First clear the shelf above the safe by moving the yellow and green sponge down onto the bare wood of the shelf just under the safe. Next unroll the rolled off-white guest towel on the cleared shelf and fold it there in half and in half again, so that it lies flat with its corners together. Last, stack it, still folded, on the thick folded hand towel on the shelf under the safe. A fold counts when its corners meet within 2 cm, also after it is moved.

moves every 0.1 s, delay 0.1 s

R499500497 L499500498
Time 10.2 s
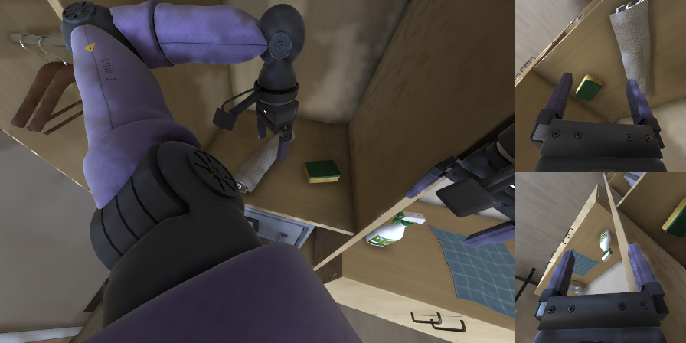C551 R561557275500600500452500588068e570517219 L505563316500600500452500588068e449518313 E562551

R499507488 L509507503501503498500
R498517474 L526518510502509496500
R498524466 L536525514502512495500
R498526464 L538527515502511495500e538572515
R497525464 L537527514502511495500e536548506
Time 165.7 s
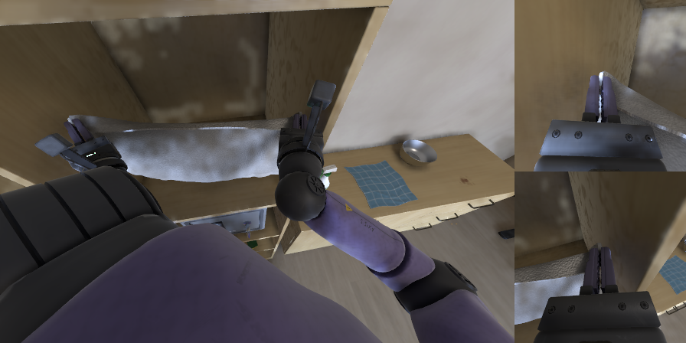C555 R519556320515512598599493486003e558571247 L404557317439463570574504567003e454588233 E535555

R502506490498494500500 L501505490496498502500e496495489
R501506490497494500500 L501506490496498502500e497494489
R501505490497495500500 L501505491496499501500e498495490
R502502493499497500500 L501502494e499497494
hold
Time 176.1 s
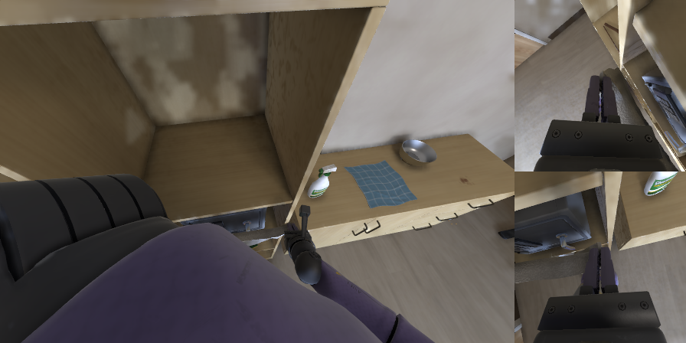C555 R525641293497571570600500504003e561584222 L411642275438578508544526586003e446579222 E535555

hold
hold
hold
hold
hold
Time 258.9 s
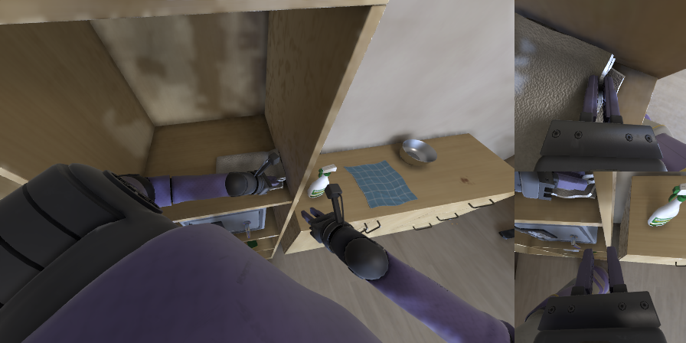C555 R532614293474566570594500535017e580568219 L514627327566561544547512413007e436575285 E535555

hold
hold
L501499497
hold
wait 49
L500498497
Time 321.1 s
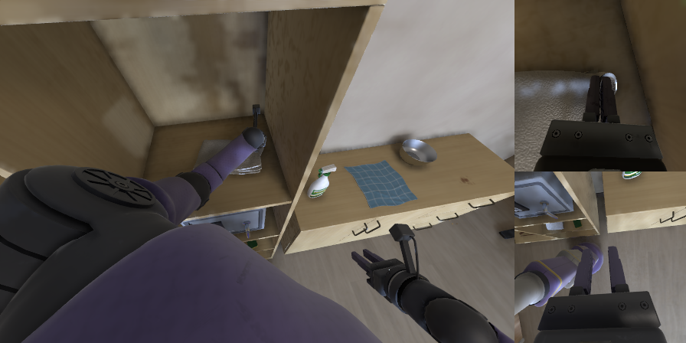C555 R559614267489579560598500518020e587551194 L497620369507572569598506484002e461580290 E535555

L496491501500497500500
L497491502500497500500
L497492502500497500500
L497492501500497500500
L497494500
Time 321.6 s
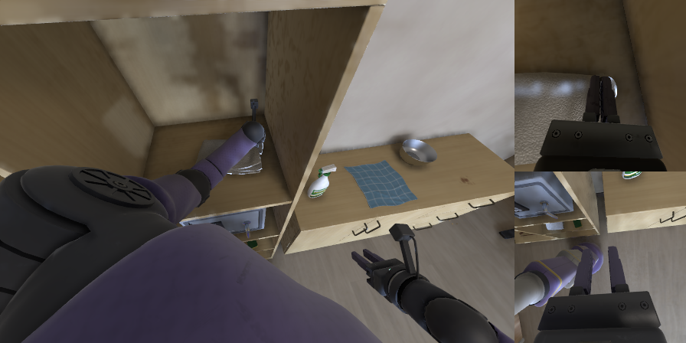C555 R559614267489579560598500518020e587551194 L496615371504572569599505489002e461579291 E535555

hold
hold
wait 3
L497495497
L496490495
L495489494
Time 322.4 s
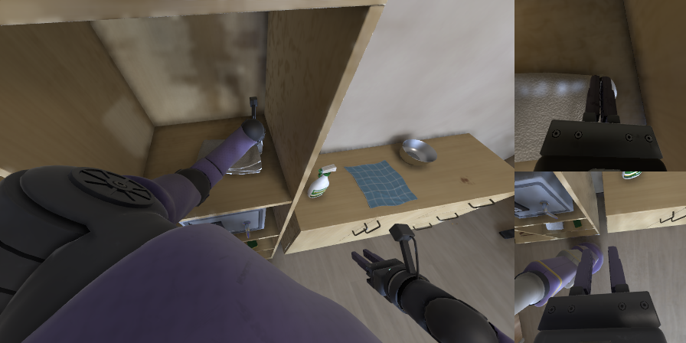C555 R559614267489579560598500518020e587551194 L495614371503572569599505490002e461579292 E535555

L494490494e498501498
L494490493e499502497
L495491491
L495492490
L496493491
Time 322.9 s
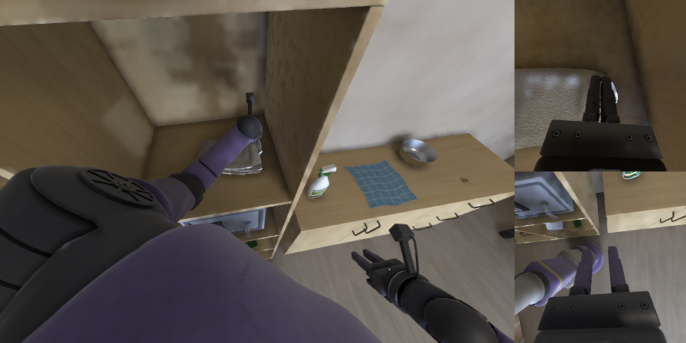C555 R559614267489579560598500518020e587551194 L493609368503572569599505490002e457580290 E535555

L497495495
hold
hold
hold
L500502503500499500500
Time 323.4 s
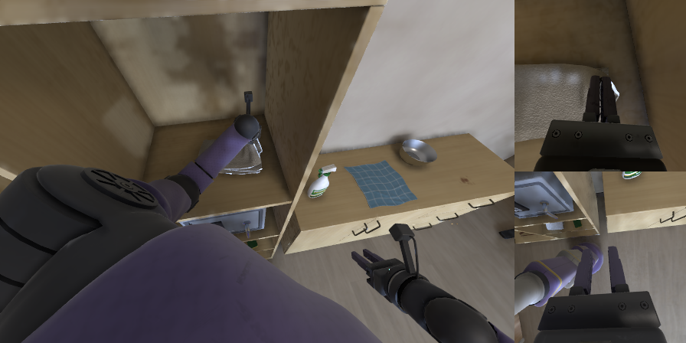C555 R559614267489579560598500518020e587551194 L492607366503572569599505490002e456581289 E535555

L501505508500498500500
L502505510501497500500
L502506510
L501506508500498500500
L501506505500498500500
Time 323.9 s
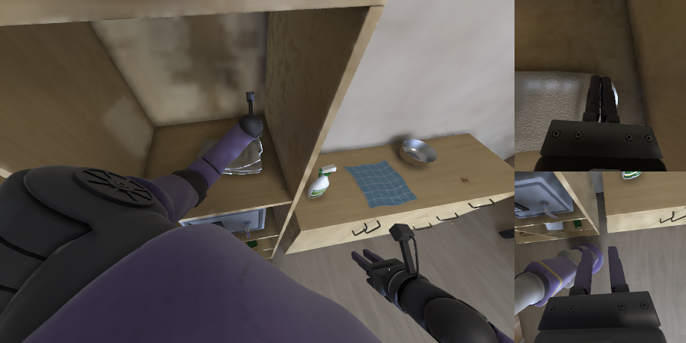C555 R559614267489579560598500518020e587551194 L493610371501572570600505493002e460579291 E535555

L501508504500498500500
L501509503500498500500
L502509502
L502509501501498499500
hold
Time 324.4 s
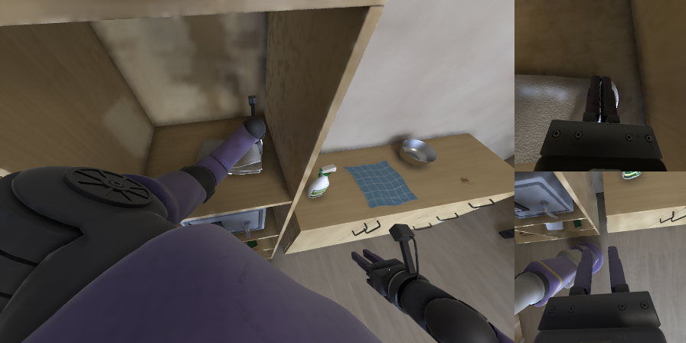C555 R559614267489579560598500518020e587551194 L495615374499572570600505497002e464578293 E535555

L499500498
hold
hold
hold
hold
L500500494497500501500
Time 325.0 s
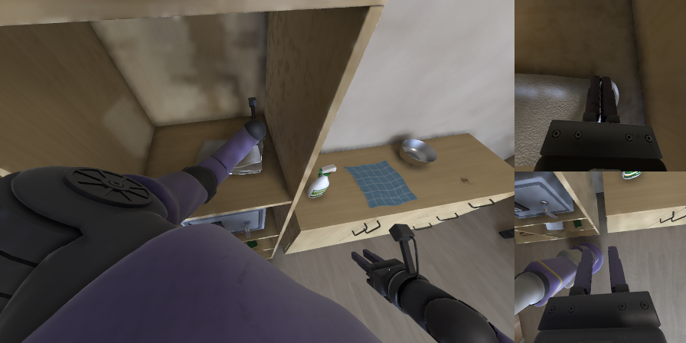C555 R559614267489579560598500518020e587551194 L495616374498571570600505498002e465578293 E535555

L500500490495500501500
L500500489495500500500
L500500489494500500500
L500500488494500500500
L500500489495499501500
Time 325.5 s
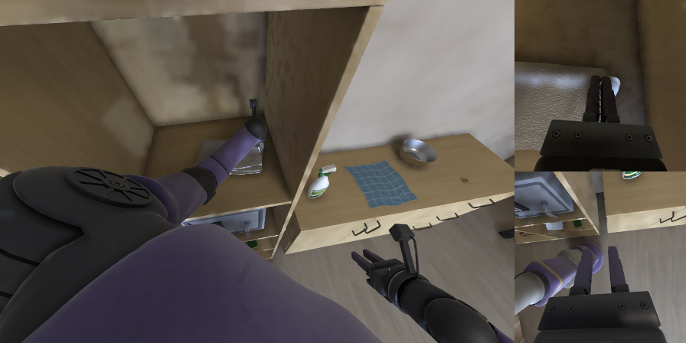C555 R559614267489579560598500518020e587551194 L495617369498578563600505497002e464579292 E535555

L499500493
L499499497499500500500
hold
hold
hold
L497493498
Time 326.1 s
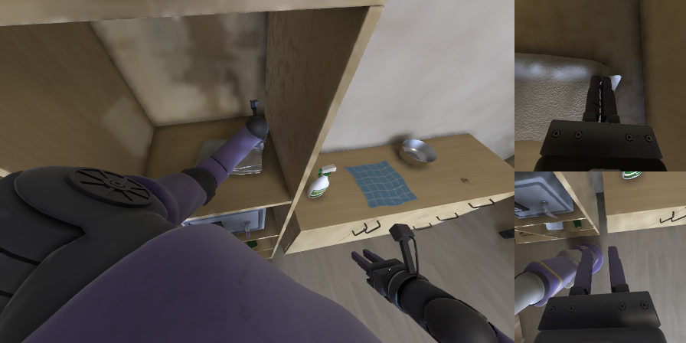C555 R559614267489579560598500518020e587551194 L496617367497580560600506497002e464579292 E535555

L494486497501501499500
L493485496501502499500
L493485496501502500500
L495486496501501500500
L496488494
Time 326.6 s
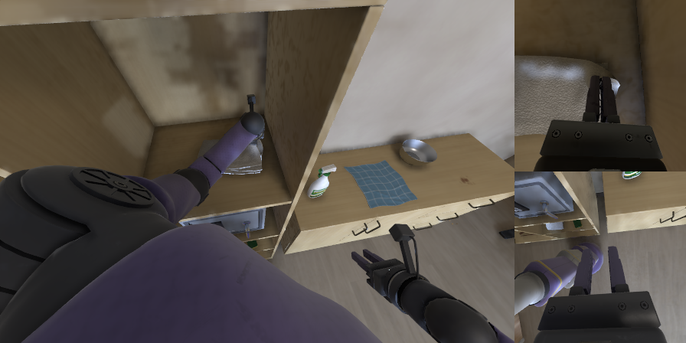C555 R559614267489579560598500518020e587551194 L494612366499579561600505495002e460579292 E535555

L497491492501500500500
L498493491
L498495489e500504495
L499496488
hold
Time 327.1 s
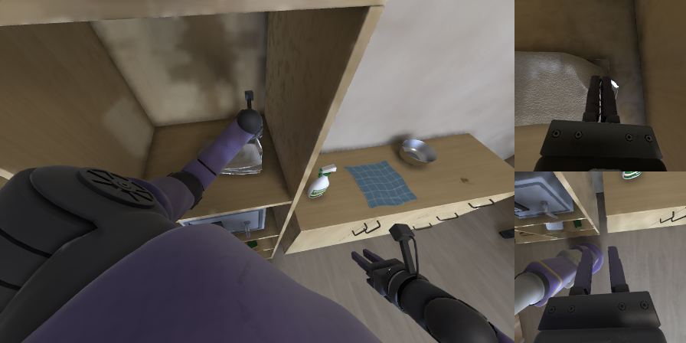C555 R559614267489579560598500518020e587551194 L492606362500578562600505494002e457580290 E535555

L499499497
hold
hold
L498496495
L497493492
